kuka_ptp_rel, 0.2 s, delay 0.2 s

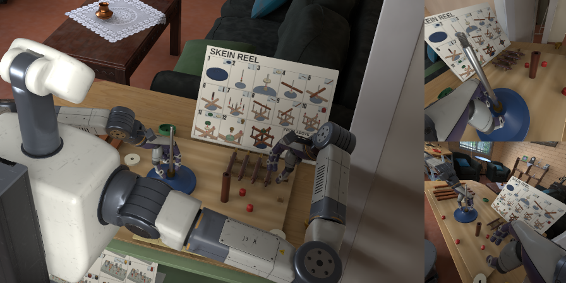R joints 22 76 -7 101 111 -79 -17, 456 -379 932, -21 27 -94, 79 62 0, 30, tips 14 24 125, 24 69 126, 7 69 125, -10 40 66, -22 39 59. L joints 58 27 -77 108 41 -59 66, 491 -60 776, -15 -34 -93, -93 38 1, 22, tips 15 -21 124, 15 -73 126, 7 -43 74, -10 -40 66, -21 -39 59. Torso joints 590. Base. Camera -631 -614 1928, 72 28 -64, 40 -92 6

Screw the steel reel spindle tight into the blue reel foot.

R: PTP_REL {A1 0.01, A2 -0.06, A3 -0.07, A4 0.05, A5 -0.10, A6 0.05, A7 0.04}
R: GRIP(30.2)
L: PTP_REL {A1 -0.87, A2 -5.07, A3 -1.02, A4 -0.96, A5 -6.35, A6 -12.47, A7 12.47}
L: GRIP(19.8)
L: SET_thumb({thumb_x 0.3, thumb_y -3.1, thumb_z 0.0})
L: SET_index({index_x 0.0, index_y 3.2, index_z 0.0})
